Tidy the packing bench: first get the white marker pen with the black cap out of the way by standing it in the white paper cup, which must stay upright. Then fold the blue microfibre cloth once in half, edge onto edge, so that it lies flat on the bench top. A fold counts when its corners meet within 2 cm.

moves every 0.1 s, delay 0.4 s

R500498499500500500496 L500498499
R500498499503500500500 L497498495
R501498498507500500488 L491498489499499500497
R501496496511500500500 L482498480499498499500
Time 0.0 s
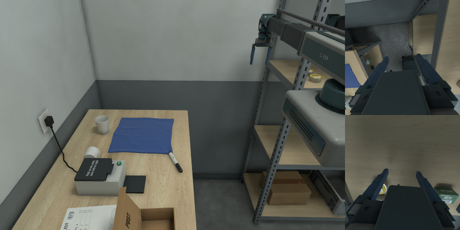C532 R715618583500600500600500497080e714555557 L630618585500600500600500499080e629555559

R502494494516500500478 L474497472498498499495
R502490491519500500500 L468497465497497499500
R503487487520500499490 L465497462497497499500
R502485477519501499500 L464497461497497499500
R502484462518501500492 L464498461497497499496
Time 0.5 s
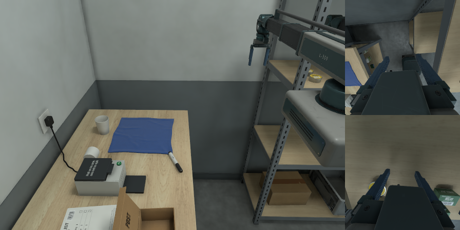C532 R715618583500599512600500497064e715555552 L625618580501600499600499500075e626555556

R502484451516500500500 L466498462496497499500
R502487445512500500494 L468498465497497499500
R499492444 L469497468497497500500
R496499443500500500495 L470498468497497500496
R492504443495498500500 L471498468497497500500
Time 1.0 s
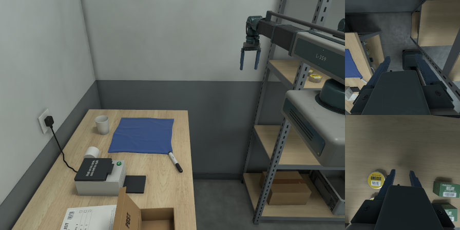C532 R716612571501590544600500497040e715555522 L607618561504600494600497506071e610555541

R487508443491497500500 L472498469497497499500
R483510444488497500500 L473497471497497499500
R479510444486496499500 L473497471497498500497
R475510446485494499500 L474497471497498500500
R471509448484492498500 L475498472498498500500
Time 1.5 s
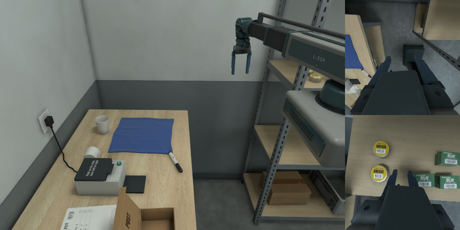C532 R714611542501588547600500498029e713555489 L591617545505599489599496511067e595555528

R466508452483490498500 L477498474498498500500
R462506456483489498500 L479498476498498500497
R458503462486488499500 L479497476498498500500
R454501467489486499500 L477497475498498500500
R450500473493485499500 L476497473497498500500
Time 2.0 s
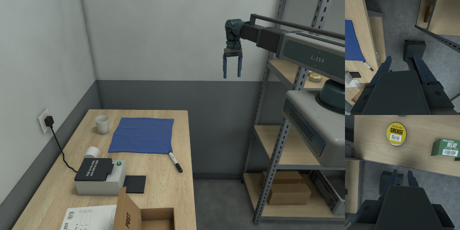C532 R701616514499597523600499509029e705555475 L577617530507599485599496516064e583555517

R447499480497486500500 L475497472497498500497
R444499485499486501500 L475498472497498500500
R444499489500485501500 L476498473498497500500
R444499491501485501500 L477497474498498500500
R443499492501486502500 L476497473497498500497
